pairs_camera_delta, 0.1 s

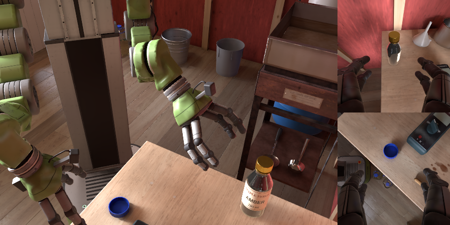R -204 198 696, 39 66 65, 24 60 -76, 126, tips 18 -74 147, 18 74 147, -18 74 147, -18 -74 147. L 122 76 713, 63 78 2, -61 51 -61, 106, tips 18 61 147, 18 -61 146, -18 -61 146, -18 60 147. Camera 663, 0 -77 -64

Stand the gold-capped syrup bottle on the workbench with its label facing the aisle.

R: position x=+0 y=+0 z=+0 rotation rx=-0.1 ry=+0.0 rz=+0.0 | L: position x=+15 y=+15 z=+0 grip=-1 thumb thumb_x=+0 thumb_y=+0 thumb_z=+0 index index_x=+0 index_y=+0 index_z=+0 middle middle_x=+0 middle_y=+0 middle_z=+0 ring ring_x=+0 ring_y=+0 ring_z=+0
